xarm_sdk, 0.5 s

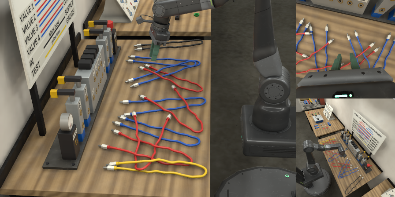R 541 -94 146, 25 9 -97, 32 -95 -1, 26. Base. Camera 302 1563 1025, 13 -83 -54, -99 -13 -5
arm.set_servo_cartesian([541.1, -93.8, 146.1, -179.5, -15.1, 18.4])
arm.set_gripper_position(202)
base.move(0.0, 0.0, 0.0)

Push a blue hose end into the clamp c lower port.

arm.set_servo_cartesian([624.5, -126.9, 95.3, -180.0, -27.8, 33.0])
base.move(-0.1, 0.0, 0.0)
